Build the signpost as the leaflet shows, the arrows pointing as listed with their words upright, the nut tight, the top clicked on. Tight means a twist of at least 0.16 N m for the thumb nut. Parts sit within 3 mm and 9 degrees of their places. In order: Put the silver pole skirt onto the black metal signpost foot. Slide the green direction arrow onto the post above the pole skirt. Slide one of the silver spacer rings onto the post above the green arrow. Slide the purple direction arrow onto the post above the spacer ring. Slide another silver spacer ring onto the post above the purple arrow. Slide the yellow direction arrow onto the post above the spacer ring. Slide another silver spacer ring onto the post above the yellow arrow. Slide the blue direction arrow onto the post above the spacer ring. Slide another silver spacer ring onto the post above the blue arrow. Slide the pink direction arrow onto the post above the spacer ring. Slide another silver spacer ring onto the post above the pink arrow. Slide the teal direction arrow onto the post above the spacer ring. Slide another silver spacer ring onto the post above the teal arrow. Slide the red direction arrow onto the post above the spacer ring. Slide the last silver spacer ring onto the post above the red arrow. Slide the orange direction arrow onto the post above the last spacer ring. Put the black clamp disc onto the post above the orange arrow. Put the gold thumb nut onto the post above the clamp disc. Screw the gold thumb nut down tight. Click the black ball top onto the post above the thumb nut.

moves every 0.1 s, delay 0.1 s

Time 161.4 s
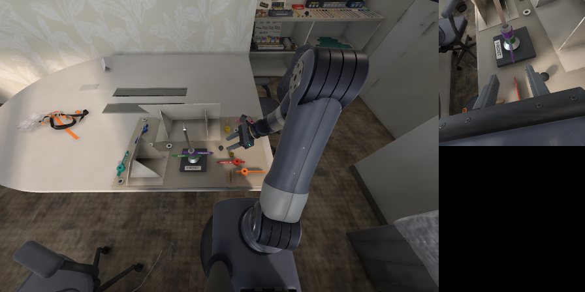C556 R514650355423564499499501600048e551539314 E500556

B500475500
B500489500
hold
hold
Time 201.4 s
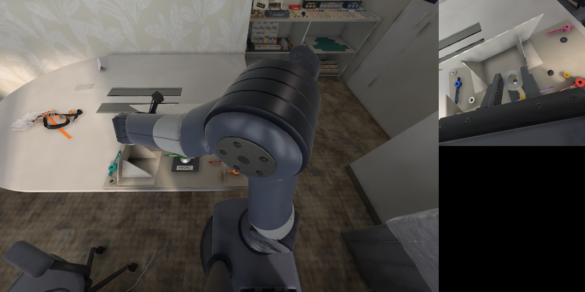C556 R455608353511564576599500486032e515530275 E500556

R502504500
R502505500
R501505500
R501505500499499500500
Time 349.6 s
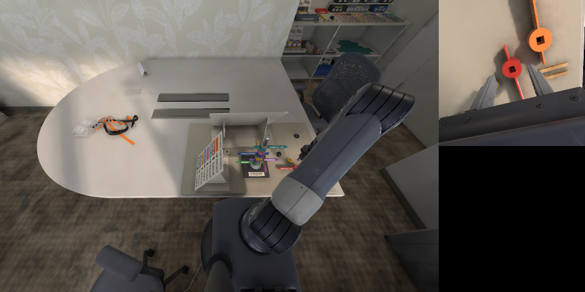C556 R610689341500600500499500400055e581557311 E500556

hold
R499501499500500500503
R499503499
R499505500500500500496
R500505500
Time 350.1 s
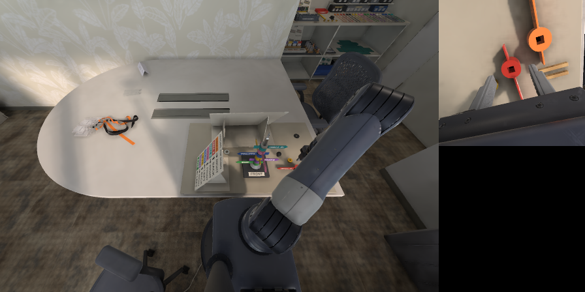C556 R610691341500600500499500400056e581558312 E500556

R500505500501500500493
R500505499
R499505499500500500500
R499505500
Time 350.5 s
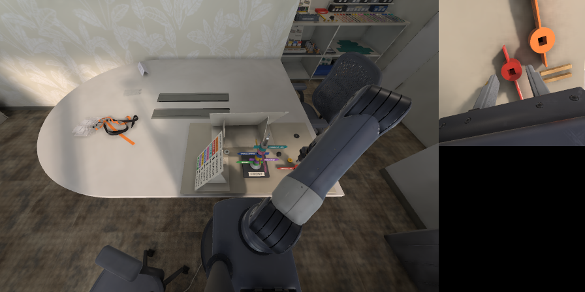C556 R610693341500600500499500400049e582559312 E500556

R500505500
R500506499
R500505499
R499505500
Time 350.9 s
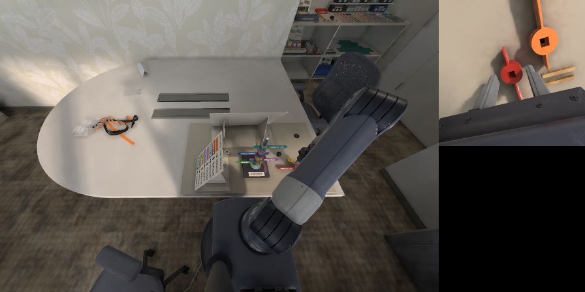C556 R610696341500600500499500400049e583561313 E500556

R499505500
R499505500
R500505500
R500504500501499500500
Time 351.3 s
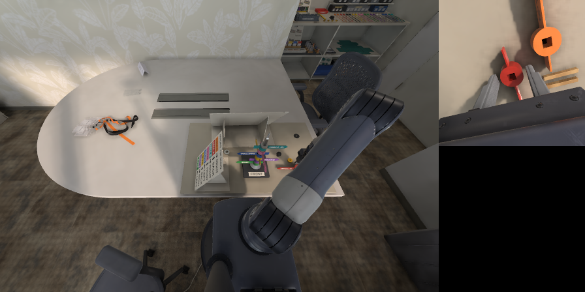C556 R610698341500600500499500400049e584563314 E500556

R500502500
R500500499500500500500
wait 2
R499499500500500500460
R499499500500500500460
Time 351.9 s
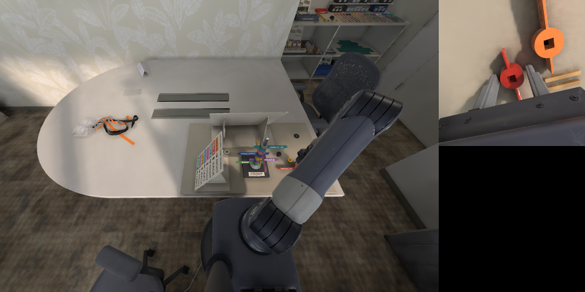C556 R610699341500600500500500400049e584564315 E500556

R500500500500500500460
R500500499500500500461
hold
hold
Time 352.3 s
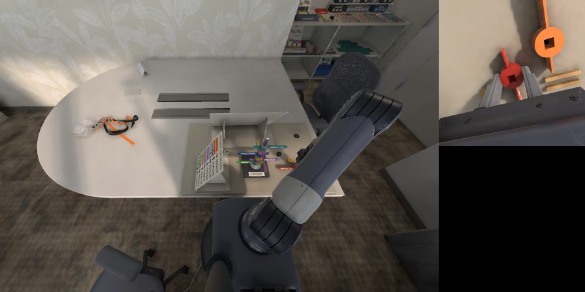C556 R610699341500600500500500400036e584564315 E500556

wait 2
R500493500
R501485500
R502475500500501500500
R502469499500503500500
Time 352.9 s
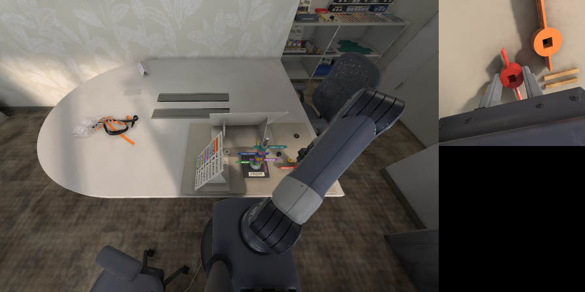C556 R610694341500600500499500400036e582560312 E500556

R502465499500509500500
R501465499500514500500
R501468500500516500500
R500473500500516500500
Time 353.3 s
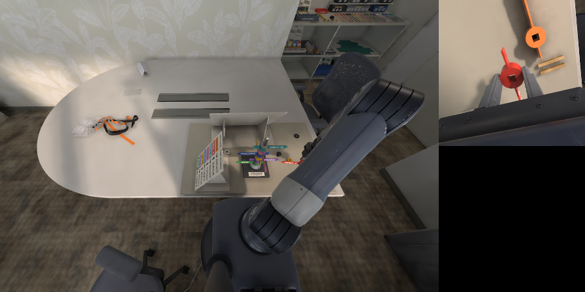C556 R611680341500600501484501401036e577550306 E500556

R499475499500517500500
R499476499500517500500
R499476499500517500500
R500475499500517500500
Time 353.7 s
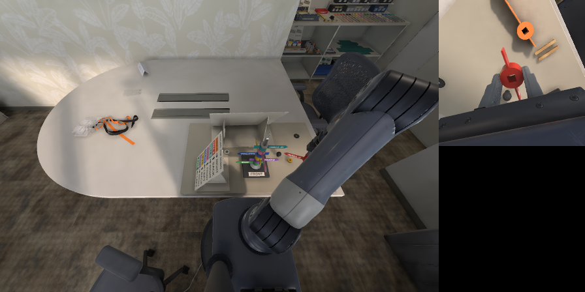C556 R611669341500600501460501408036e573544302 E500556

R499474499500517500500
R498475500500516500500
R497474501500516500500
R496472501500517501500
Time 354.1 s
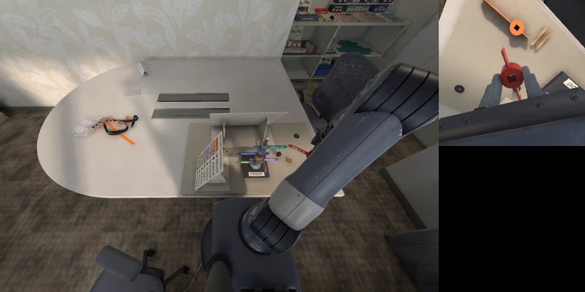C556 R610658341501600500438501422036e567539297 E500556

R494471501500517501500
R492470501500517500500
R490469501500517500500
R487467502500517500500
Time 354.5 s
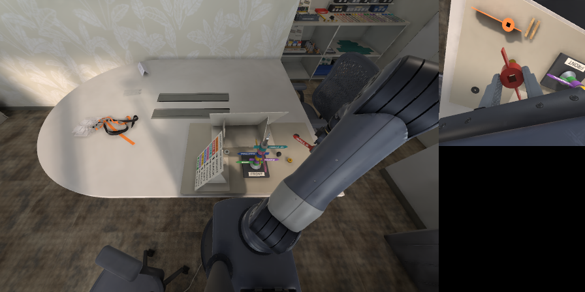C556 R607645342501600501420501440036e561534292 E500556

R485465503500516500500
R482464503499516501500
R479463503500517501500
R477462504500517500500
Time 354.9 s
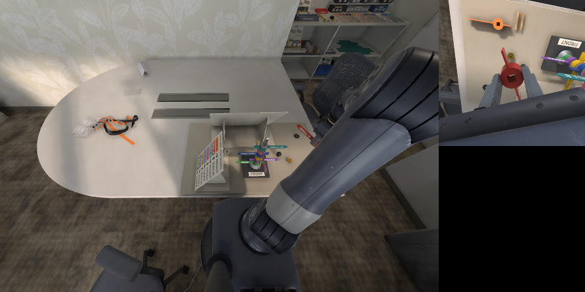C556 R601630343500600500407500462036e552529286 E500556

R472464503500516500500
R467467503500515501500
R461474502500513501500
R457481502500511500500
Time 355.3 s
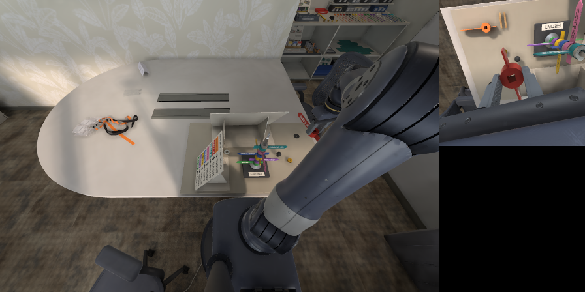C556 R588615345501600500401501485036e543525278 E500556

R454489501500508500500
R454496500500506501500
R454500500500504501500
R454502500500503501500
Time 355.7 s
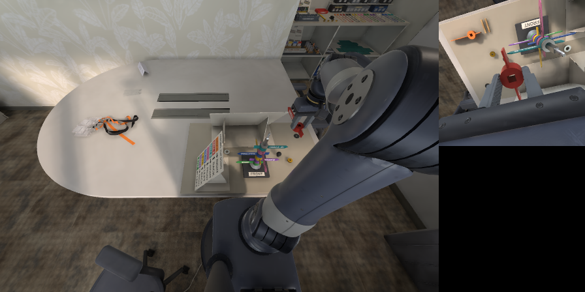C556 R568611345501600500400501497036e536523271 E500556

R459502500500502501500
R465502500500502501500
R474505500500502500500
R482508500
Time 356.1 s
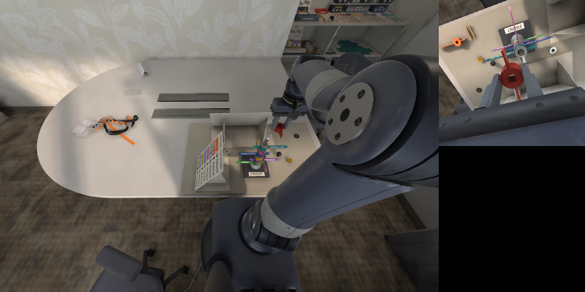C556 R551612345501600500400501501036e533523269 E500556

R491510499
R498509500
R501505500
hold
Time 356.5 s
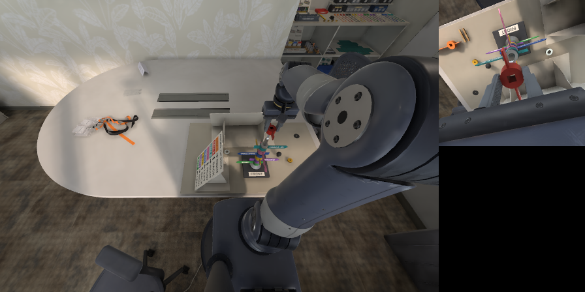C556 R547616346501600500400501501036e533523270 E500556

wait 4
R501500500
hold
hold
hold
R500501500
R500503500
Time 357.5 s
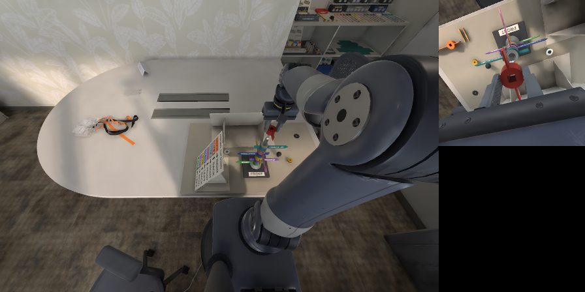C556 R548616346501600500400501501036e533523270 E500556

R500505500
R500506500
R500505499
R501505499
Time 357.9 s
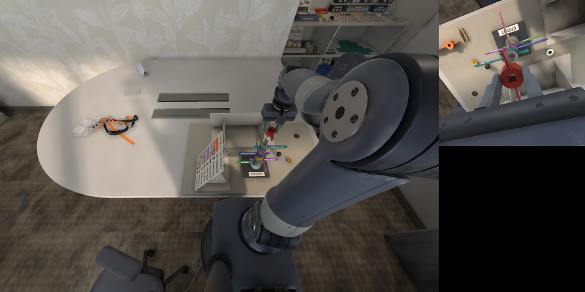C556 R547619346501600500400501501036e534523271 E500556

R501505500
R500506500500501501500
R500505499
R501505499
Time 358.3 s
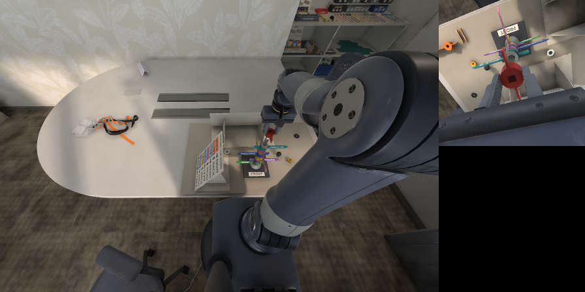C556 R547621346500600500400500502036e534523272 E500556

R500505500501500500500
R500505500
hold
hold
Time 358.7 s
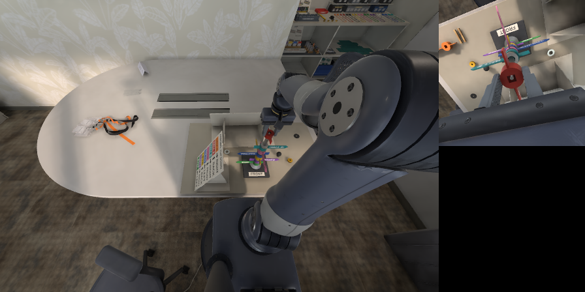C556 R547623346500600500400500502036e534523273 E500556

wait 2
R500501500
R500502499
R500504499
R500505499500499500500
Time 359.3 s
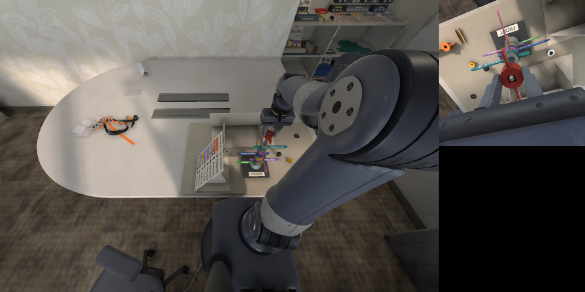C556 R547624345500600500400500502036e534523273 E500556

R500506500
R500505500
R501505500
R501505500
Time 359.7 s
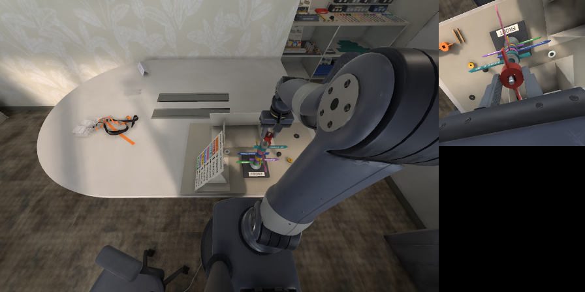C556 R547627346500600500400500501036e534524275 E500556

R500505499
R500505499
R500505499
R500506500
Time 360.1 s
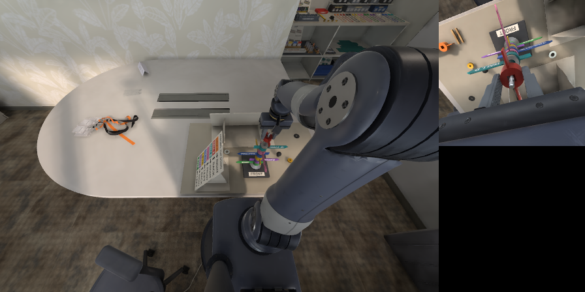C556 R547629345500600500400500501036e535524276 E500556

R500506500
R500505500
R500505499
R500505499
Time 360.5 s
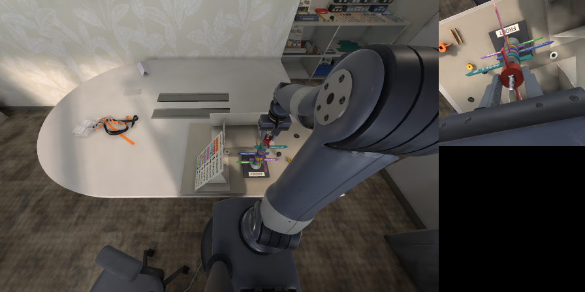C556 R547632345500600500400500501036e535524278 E500556

R500505500
R500506500
R500506499
R500506499
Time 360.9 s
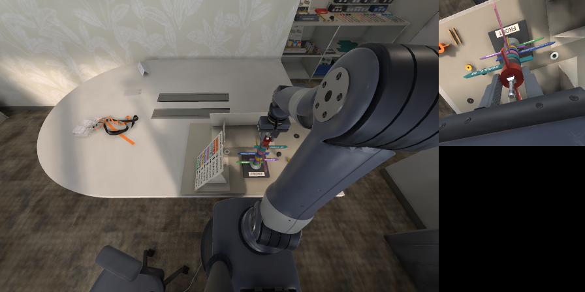C556 R547634345500600500400500501036e535525279 E500556

R500505500
R500505500
R500505499
R500505499
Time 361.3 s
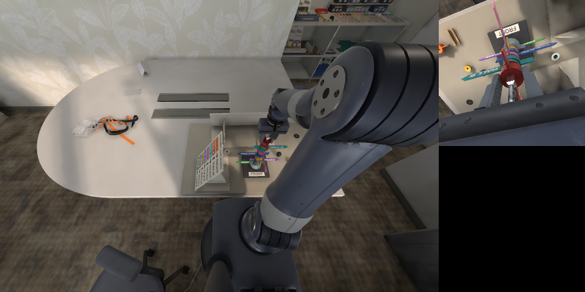C556 R547637345500600500400500501036e535525281 E500556

R500505500
R500506500
R500505499
R500503499
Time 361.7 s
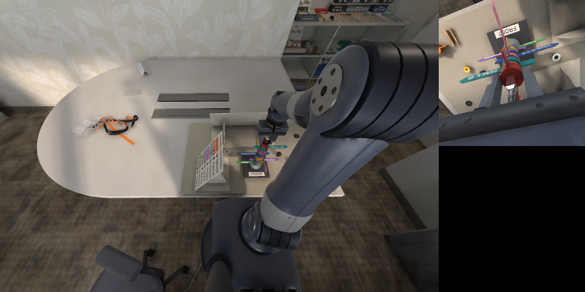C556 R547639346500600500400500501036e536525282 E500556

hold
hold
R500500500
hold
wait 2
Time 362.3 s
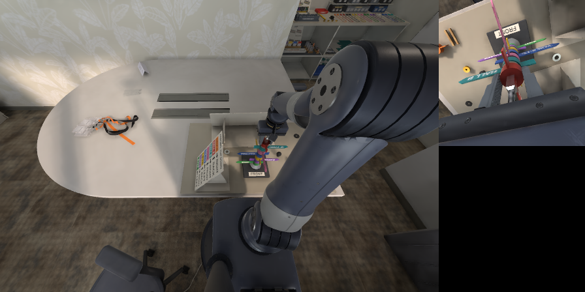C556 R547639346500600500400500501036e536525283 E500556

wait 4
R500500500500500500514
R500500500500500500512
hold
hold
hold
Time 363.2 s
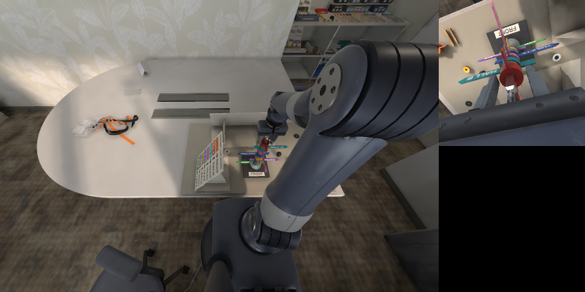C556 R547639346500600500400500501048e536525283 E500556

hold
R501493499
R501485499
R501476499
R500469500
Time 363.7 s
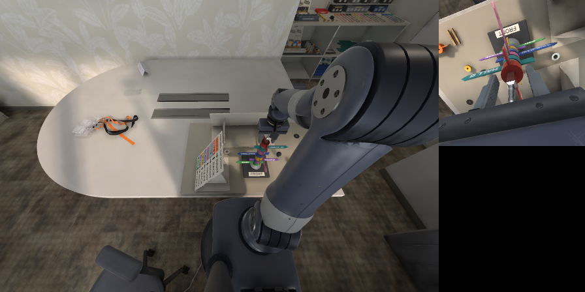C556 R547634345500600500400500501048e535524279 E500556

R500461500500501500500
R499457501500503500500
R494462504500508501500
R489474507500513503500
